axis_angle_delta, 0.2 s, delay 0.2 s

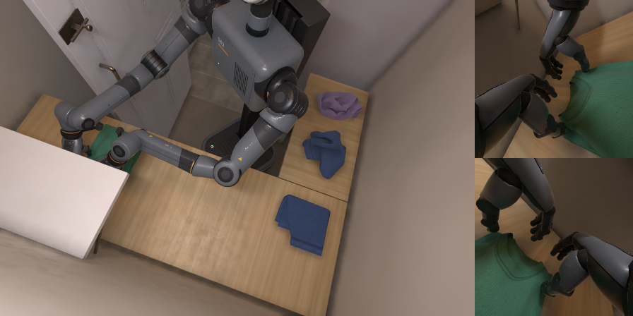R 733 -118 891, 8 0 -100, 72 69 6, 60, tips 17 8 124, 27 84 125, 6 85 124, -16 85 121. L 672 -29 893, 9 0 -100, -98 16 -9, 59, tips 17 -9 124, 27 -85 125, 6 -85 125, -16 -85 121. Base. Camera 488 438 1887, -25 -23 -94, -81 57 8

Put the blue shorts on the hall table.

right position: -0.7 0.0 1.3; rotation: 0.18 -0.78 -0.60 1.5; gripper: 6.0; thumb: 0.0 0.0 0.0; index: 0.0 0.0 0.0; middle: 0.0 0.0 0.0; ring: 0.0 0.0 0.0
left position: -0.9 0.0 1.2; rotation: 0.64 -0.45 -0.62 1.2; gripper: 5.9; thumb: 0.0 0.0 0.0; index: 0.0 0.0 0.0; middle: 0.0 0.0 0.0; ring: 0.0 0.0 0.0
base: 0.0 0.0 0.0
